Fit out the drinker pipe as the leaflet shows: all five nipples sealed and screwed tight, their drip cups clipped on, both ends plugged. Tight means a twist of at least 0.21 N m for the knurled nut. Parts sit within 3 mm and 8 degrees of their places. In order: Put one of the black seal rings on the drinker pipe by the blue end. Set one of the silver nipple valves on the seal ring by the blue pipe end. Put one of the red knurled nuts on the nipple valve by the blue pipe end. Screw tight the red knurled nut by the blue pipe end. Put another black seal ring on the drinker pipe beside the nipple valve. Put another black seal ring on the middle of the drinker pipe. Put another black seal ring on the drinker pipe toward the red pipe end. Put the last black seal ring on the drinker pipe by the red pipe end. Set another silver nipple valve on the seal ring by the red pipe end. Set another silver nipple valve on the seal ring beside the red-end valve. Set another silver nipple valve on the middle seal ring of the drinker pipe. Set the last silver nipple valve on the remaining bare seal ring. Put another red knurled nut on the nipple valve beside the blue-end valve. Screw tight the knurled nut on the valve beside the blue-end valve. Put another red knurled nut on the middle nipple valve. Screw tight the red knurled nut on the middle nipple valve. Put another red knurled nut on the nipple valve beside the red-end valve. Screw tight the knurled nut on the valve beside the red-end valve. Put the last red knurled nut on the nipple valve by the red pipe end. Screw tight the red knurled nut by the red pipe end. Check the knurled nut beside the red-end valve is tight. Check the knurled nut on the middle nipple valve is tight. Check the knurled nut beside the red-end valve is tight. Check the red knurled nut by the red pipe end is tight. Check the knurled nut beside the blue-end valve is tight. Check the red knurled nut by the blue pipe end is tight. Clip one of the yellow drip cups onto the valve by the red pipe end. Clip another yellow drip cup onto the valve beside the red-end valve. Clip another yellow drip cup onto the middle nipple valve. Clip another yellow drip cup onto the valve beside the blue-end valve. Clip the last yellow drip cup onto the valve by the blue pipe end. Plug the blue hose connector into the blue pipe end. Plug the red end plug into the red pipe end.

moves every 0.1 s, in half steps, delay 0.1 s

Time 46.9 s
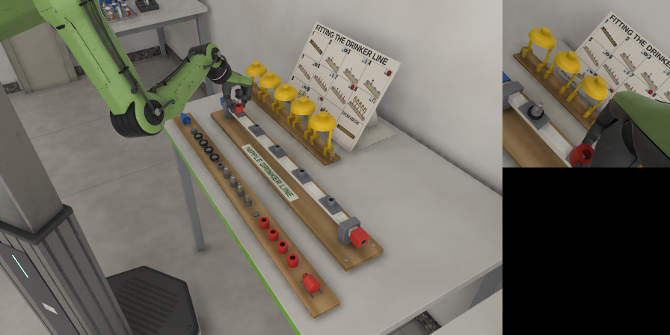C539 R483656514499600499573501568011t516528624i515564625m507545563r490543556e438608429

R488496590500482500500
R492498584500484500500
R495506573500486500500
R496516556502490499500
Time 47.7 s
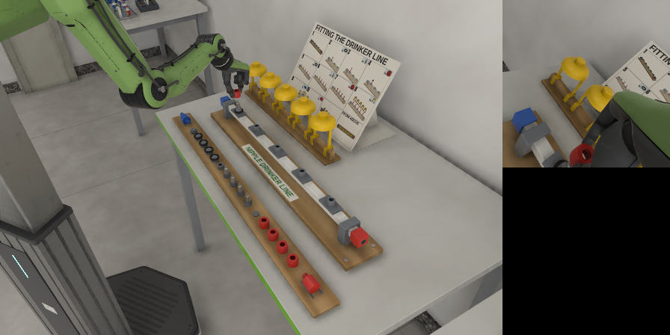C539 R481660540499600500560501580011t516528624i515564625m507545563r490543556e436607454

hold
hold
R501506497t500515496m500501499
R503512497
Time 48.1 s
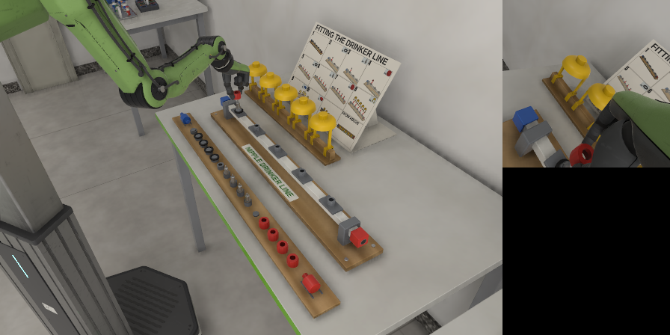C539 R481661540499600500560501580011t516528624i515564625m507545563r490543556e436607454

R501516497
R499516498
R499518498
R499518498
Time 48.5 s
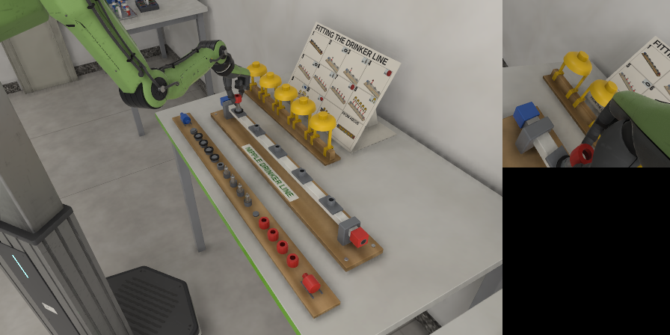C539 R481664540499600500560501580012t515528624i515564625m507545562r490543556e436607454

R500516500
R500516500500498500500
R501510502
hold
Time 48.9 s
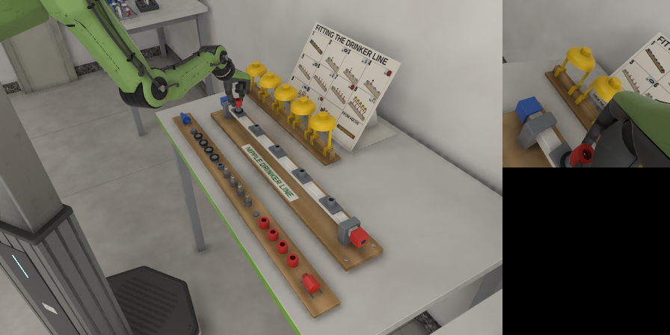C539 R481668539499600500560501580012t515528624i515564625m507545562r490543556e436607455

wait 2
R500502500
R501504502
R501504502
R500504500
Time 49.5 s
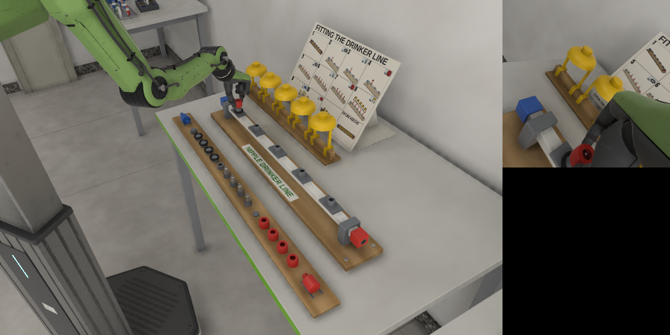C539 R481668540499600500560501580012t515528624i515564625m507545562r490543556e436607455

R499506498
R499508498
R500508500
R501506502
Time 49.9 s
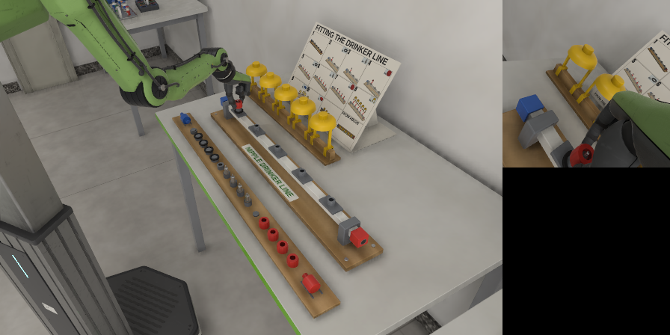C539 R481669540499600500560501580012t515528624i515564625m507545562r490543556e436607455

hold
hold
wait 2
R497502499t502515496i502487496
R498504501
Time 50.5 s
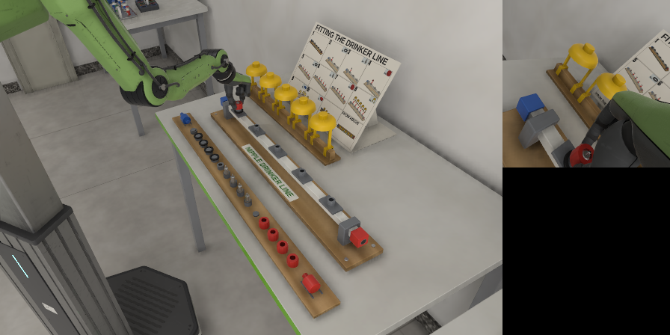C539 R481670540499600500559501580012t515528624i515564625m507545562r490543556e436607456

R498504501
R500502500
R500504500
hold
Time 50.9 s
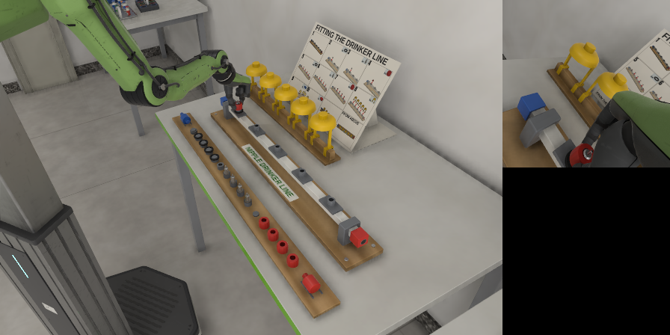C539 R481671540499600500559501580012t515528624i515565625m507545562r490543556e436607456

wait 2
R500504500
R500506500
R500506500500498500500
hold
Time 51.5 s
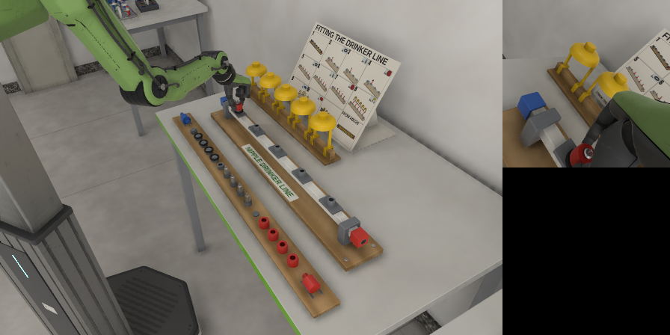C539 R481671540499600500559500580011t515529624i515565625m507545562r490543556e436606456

hold
R500506500501504504500
R500506500504510505500
R502506499506514506500
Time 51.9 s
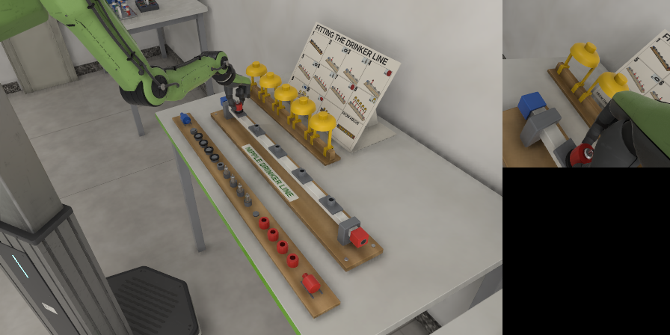C539 R481671540499600500560500580011t515529624i515564625m507545562r490543556e436606456

R502506499507516508500
R502506499507518510500
R504506499510520512500
R503506497510522512500
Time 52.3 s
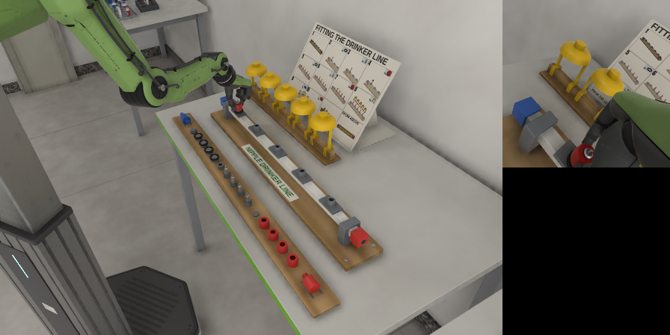C539 R481671540494600506568500574011t514528624i515564625m507545562r490543556e436607455

R503506497512522511500
R503506497512520511500
R501506497514520510500
R501506497514520510500
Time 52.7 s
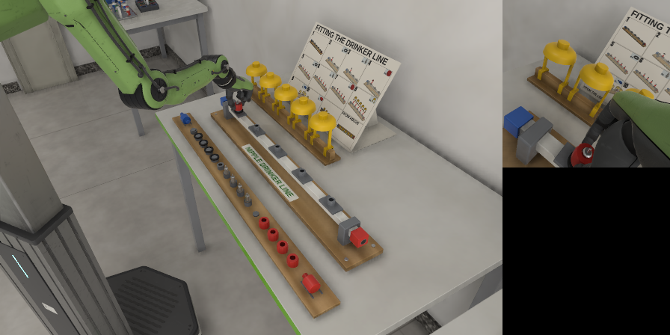C539 R481671540488598515578500563012t514528624i515564625m507545562r490543556e436607453

R501506497514520510500
R501506497514520510500
R501506497516518510500
R501506496516516510500t504515496
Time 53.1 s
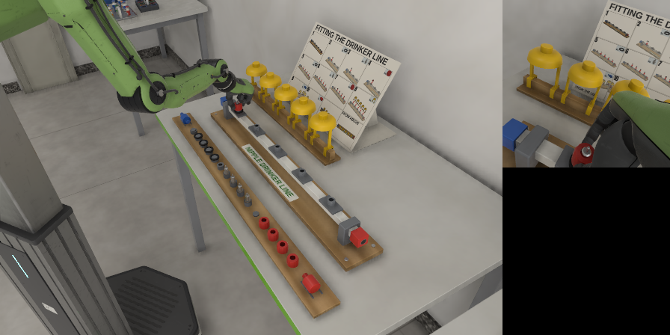C539 R481671540484595526586500552012t514528624i515564625m507545562r490543556e436608450

R501504497515514508500
R501504497513512507500
R499504498510510505500
R500504500508506504500
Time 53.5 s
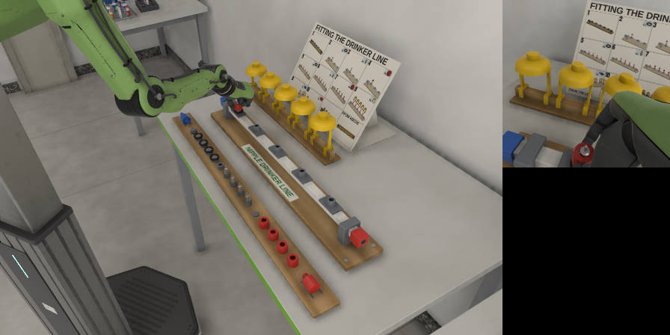C539 R481672540482591538590500543012t516528624i515564625m507545562r490543556e435609447

R500504500
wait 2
Rt501508498i501493498
Rt499500500i500500501
Rt500498500i500501500
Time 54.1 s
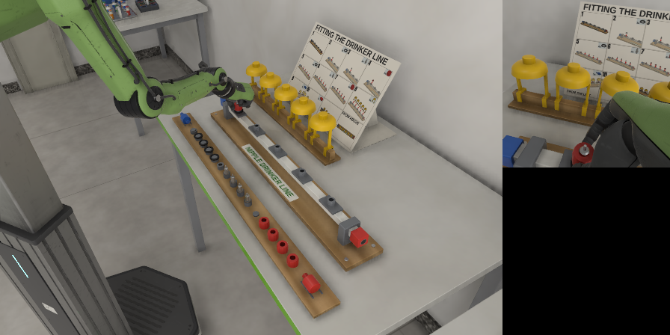C539 R481672540482589541591500541012t516528624i515565625m507545562r490543556e435609447

Rt500497500i500502500
Rt500496500i500503499
Ri500503500
Rm500499503r500499502
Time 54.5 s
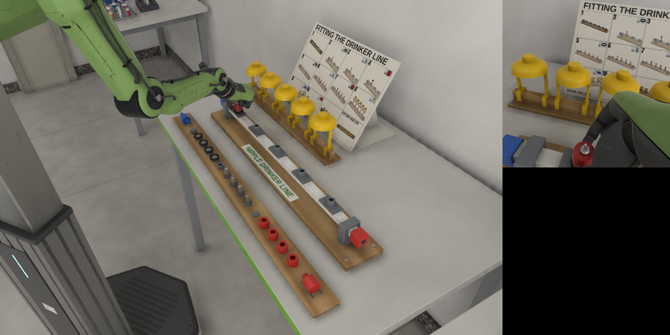C539 R481672540482589541591500541017t515524624i515568625m507545562r490543556e435609447

Rt500499500i500502500m500498507r500499505
R501498502495496497500m500498507r500498506
R499498504486488494500m500499507r500499506
R499498504480482489500m500500505r500499505
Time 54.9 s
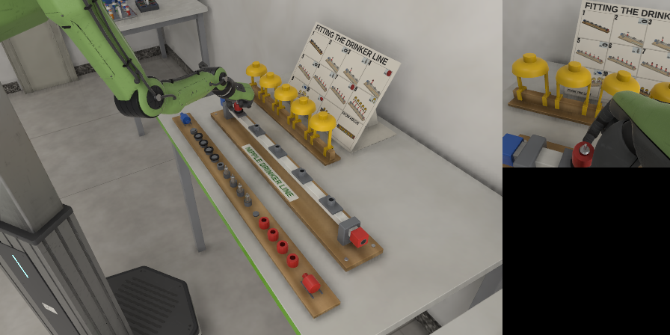C539 R481672540482590539591500542019t515523624i515571625m507543569r490541562e435609447

R497498505477478488500m500500502
R497498503477476488500m500501502
R497498505479474486500
R497500503481472485500
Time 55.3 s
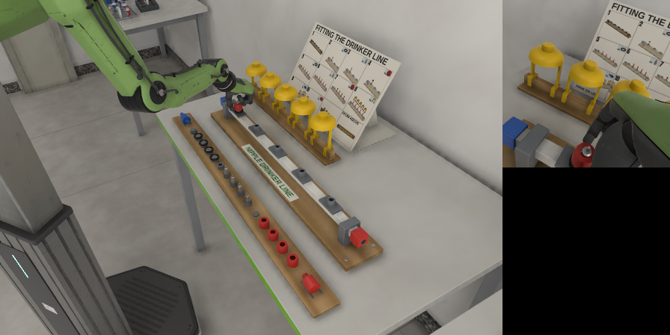C539 R481672540485597521583500556019t515523624i515571625m507543573r490540566e436608451

R497498505483472484500
R499498504483472484500
R499500503485472484500
R497500503486470483500
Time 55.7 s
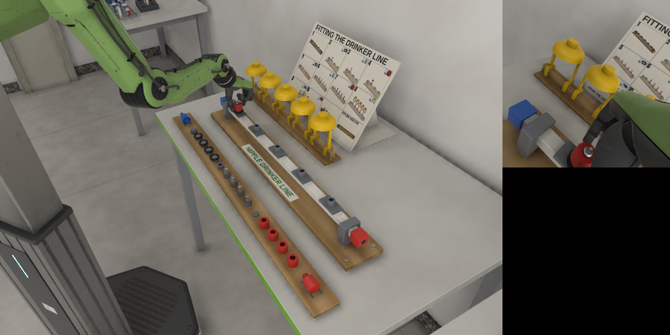C539 R481672540493600507570500572019t515523624i515571625m507544574r490540566e436607454

R496500501487470485500
R497500503487470485500
R497500503489470485500
R496500501490470482500
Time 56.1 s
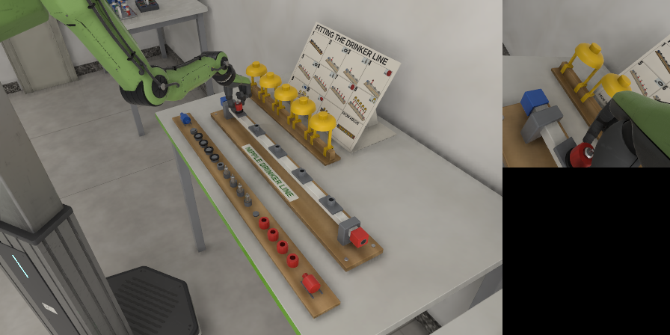C539 R481672540504600497553500585019t515523624i515571625m507544574r490540566e436606456

R496500501492470481500
R494500500492470481500
R494500500492470481500
R496500499494472481500
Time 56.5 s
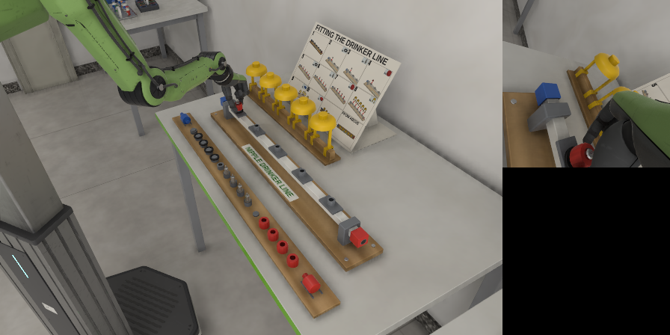C539 R481672540518598493533500594019t515523624i515571625m507544574r490540566e435607456

R496500499494472481500
R496500499495472478500
R496500499497472478500
R495502497497472478500
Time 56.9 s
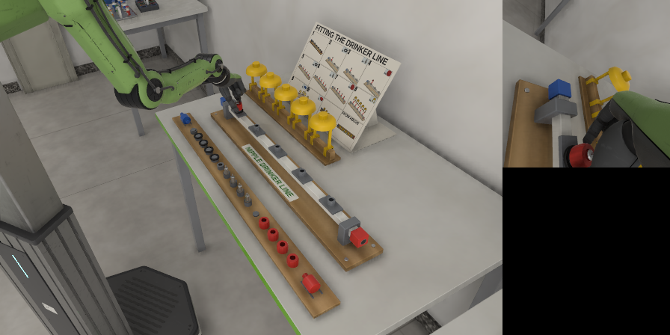C539 R481672540533594495514500599019t515523624i515571625m507544574r490540566e433608455

R495502497499472475500
R496502499501474477500
R495502497502478479500
R497502499502484485500
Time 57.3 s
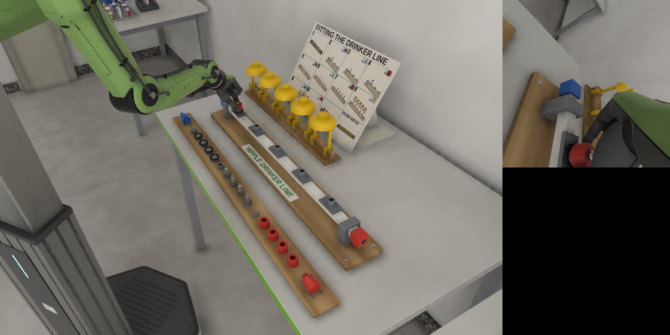C539 R481672540549587502495500600019t515523624i515571625m507544574r490540566e431609452

hold
R500500500499498498500
R500500500
hold
Rt500505500i500496500
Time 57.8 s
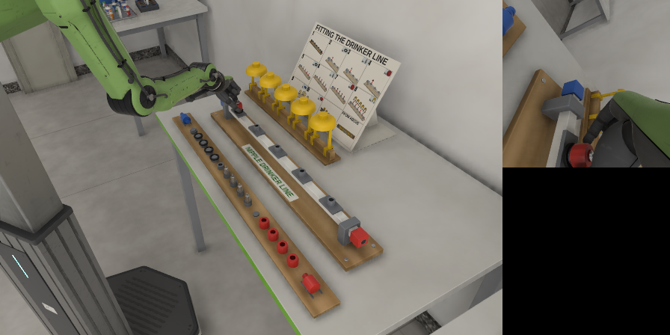C539 R481672540553584505490501599019t515523624i515571625m507544574r490540566e430609451

hold
Rt500505500i500495500
Rt499500500i500495500
R500500500499504504500t500504499i500496499
R501500502499510511500t500510497i501491497m500500497r500500497
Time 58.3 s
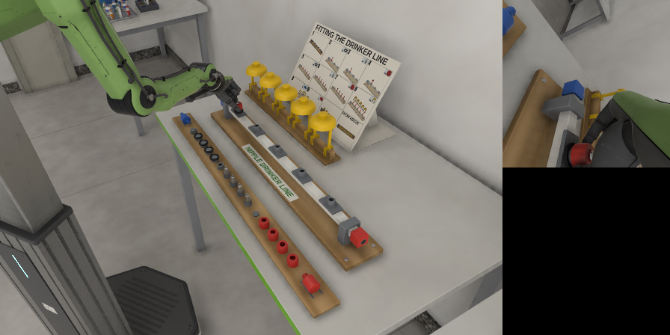C539 R481672540553584505490500599014t515527625i515567626m507544574r490540566e430609451

R503500501499516517500t501515496i502487496
R503500501500520521500m500500497r500500497
R503498503500524521500i502487497m500500497r500500497
R503498501500524521500m500500497
